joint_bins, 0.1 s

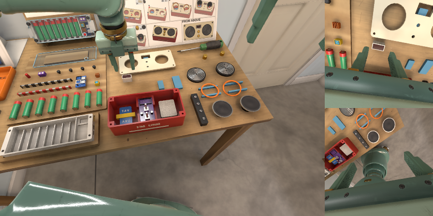R joints 135 38 -95 106 -103 121 -153, 453 -158 288, 0 0 -100, 0 -100 0, 110. L joints 114 38 -111 92 125 -91 98, 556 210 69, -1 1 -100, 32 -95 -1, 46. Torso joints 228. Base. Camera 183 12 446, 52 9 -85, 17 -99 0

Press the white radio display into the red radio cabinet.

128 128 128 128 128 128 128 255 127 128 128 128 127 129 128 106 128 128 128 128
